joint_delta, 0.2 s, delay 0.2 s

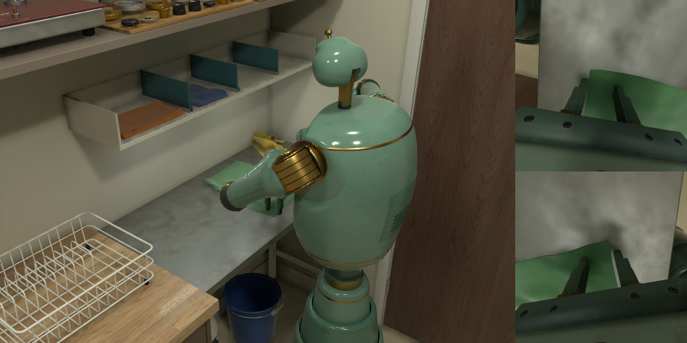R joints 88 62 -123 115 86 -67 -13, 361 -314 873, 2 0 -100, -100 -2 -2, 40. L joints 57 -2 -85 85 87 -113 36, 349 -81 874, 2 0 -100, 100 8 2, 40. Torso joints 398. Base. Camera -601 1238 1919, 54 -69 -48, -79 -61 -1

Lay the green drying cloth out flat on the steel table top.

R498497501493501503496490 L499497499491494504494489 B500500500
